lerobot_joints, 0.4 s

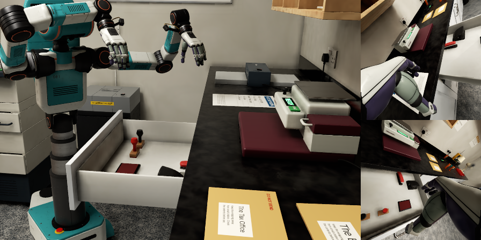R joints 130 13 -83 106 -92 97 -88, 443 86 1120, 0 0 -100, 100 0 0, 93, tips 15 -10 122, 21 103 119, 4 105 123, -13 105 119, -28 101 98. L joints 19 79 37 111 84 -103 14, 405 476 1087, 0 0 -100, -100 0 0, 91, tips 15 10 122, 19 -103 119, 4 -88 123, -13 -94 122, -28 -97 101. Torso joints 288. Camera 1668 -584 1354, -74 59 -32, 62 79 1
{"right_j1.pos": 130.4, "right_j2.pos": 13.1, "right_j3.pos": -82.6, "right_j4.pos": 105.6, "right_j5.pos": -92.4, "right_j6.pos": 97.3, "right_j7.pos": -87.9, "right_grip.pos": 100, "right_thumb_x.pos": 14.8, "right_thumb_y.pos": -9.7, "right_thumb_z.pos": 122.0, "right_index_x.pos": 21.3, "right_index_y.pos": 103.4, "right_index_z.pos": 119.1, "right_middle_x.pos": 3.9, "right_middle_y.pos": 105.1, "right_middle_z.pos": 122.9, "right_ring_x.pos": -12.6, "right_ring_y.pos": 105.3, "right_ring_z.pos": 119.5, "right_little_x.pos": -28.4, "right_little_y.pos": 101.5, "right_little_z.pos": 98.4, "left_j1.pos": 18.6, "left_j2.pos": 79.0, "left_j3.pos": 36.6, "left_j4.pos": 110.5, "left_j5.pos": 84.1, "left_j6.pos": -102.7, "left_j7.pos": 14.1, "left_grip.pos": 98, "left_thumb_x.pos": 14.9, "left_thumb_y.pos": 10.1, "left_thumb_z.pos": 121.9, "left_index_x.pos": 19.4, "left_index_y.pos": -103.4, "left_index_z.pos": 118.9, "left_middle_x.pos": 3.9, "left_middle_y.pos": -88.2, "left_middle_z.pos": 123.4, "left_ring_x.pos": -12.7, "left_ring_y.pos": -93.8, "left_ring_z.pos": 122.0, "left_little_x.pos": -28.3, "left_little_y.pos": -96.6, "left_little_z.pos": 100.9, "t1.pos": 287.9}

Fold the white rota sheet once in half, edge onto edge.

{"right_j1.pos": 130.3, "right_j2.pos": 13.1, "right_j3.pos": -82.6, "right_j4.pos": 105.6, "right_j5.pos": -92.5, "right_j6.pos": 97.3, "right_j7.pos": -87.9, "right_grip.pos": 100, "right_thumb_x.pos": 14.8, "right_thumb_y.pos": -9.7, "right_thumb_z.pos": 122.0, "right_index_x.pos": 21.3, "right_index_y.pos": 103.4, "right_index_z.pos": 119.1, "right_middle_x.pos": 3.9, "right_middle_y.pos": 105.1, "right_middle_z.pos": 122.9, "right_ring_x.pos": -12.6, "right_ring_y.pos": 105.3, "right_ring_z.pos": 119.5, "right_little_x.pos": -28.4, "right_little_y.pos": 101.5, "right_little_z.pos": 98.4, "left_j1.pos": 18.6, "left_j2.pos": 79.0, "left_j3.pos": 36.5, "left_j4.pos": 110.5, "left_j5.pos": 84.0, "left_j6.pos": -102.6, "left_j7.pos": 14.0, "left_grip.pos": 70, "left_thumb_x.pos": 15.0, "left_thumb_y.pos": 9.7, "left_thumb_z.pos": 122.0, "left_index_x.pos": 15.9, "left_index_y.pos": -103.4, "left_index_z.pos": 119.0, "left_middle_x.pos": 6.3, "left_middle_y.pos": -36.5, "left_middle_z.pos": 87.5, "left_ring_x.pos": -8.6, "left_ring_y.pos": -31.8, "left_ring_z.pos": 79.3, "left_little_x.pos": -18.0, "left_little_y.pos": -32.7, "left_little_z.pos": 72.1, "t1.pos": 287.9}
